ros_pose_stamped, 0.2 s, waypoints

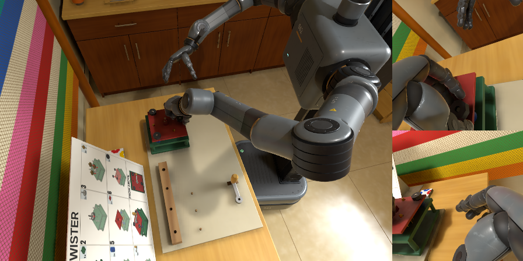R 526 -115 115, -9 80 -60, 100 9 -3, 96, tips 17 -13 122, 29 106 123, 6 107 125, -18 107 121. L 529 90 116, -1 0 -100, -65 76 1, 31, tips 17 -23 123, 26 -71 125, 6 -70 124, -13 -40 67. Base. Camera 508 615 827, -4 -55 -84, -100 4 2
right_pose: {position: {x: 0.5258, y: -0.1155, z: 0.1152}, orientation: {x: -0.608, y: -0.656, z: -0.293, w: 0.340}}
right_gripper: {position: 0.0960}
right_thumb: {thumb_x: 0.0169, thumb_y: -0.0126, thumb_z: 0.1220}
right_index: {index_x: 0.0291, index_y: 0.1060, index_z: 0.1235}
right_middle: {middle_x: 0.0056, middle_y: 0.1069, middle_z: 0.1246}
right_ring: {ring_x: -0.0180, ring_y: 0.1068, ring_z: 0.1211}
left_pose: {position: {x: 0.5288, y: 0.0898, z: 0.1156}, orientation: {x: 0.346, y: -0.938, z: -0.004, w: 0.003}}
left_gripper: {position: 0.0313}
left_thumb: {thumb_x: 0.0171, thumb_y: -0.0228, thumb_z: 0.1235}
left_index: {index_x: 0.0257, index_y: -0.0708, index_z: 0.1250}
left_middle: {middle_x: 0.0056, middle_y: -0.0704, middle_z: 0.1243}
left_ring: {ring_x: -0.0131, ring_y: -0.0403, ring_z: 0.0666}
base: {forward: 0.0000, left: 0.0000, turn_left: 0.000}

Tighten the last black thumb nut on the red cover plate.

right_pose: {position: {x: 0.5260, y: -0.1149, z: 0.1156}, orientation: {x: -0.608, y: -0.656, z: -0.292, w: 0.340}}
right_thumb: {thumb_x: 0.0168, thumb_y: -0.0126, thumb_z: 0.1220}
left_pose: {position: {x: 0.5288, y: 0.0898, z: 0.1155}, orientation: {x: 0.495, y: -0.869, z: -0.003, w: 0.001}}
left_thumb: {thumb_x: 0.0172, thumb_y: -0.0226, thumb_z: 0.1235}
left_index: {index_x: 0.0254, index_y: -0.0708, index_z: 0.1250}
left_middle: {middle_x: 0.0056, middle_y: -0.0709, middle_z: 0.1244}
left_ring: {ring_x: -0.0133, ring_y: -0.0402, ring_z: 0.0659}
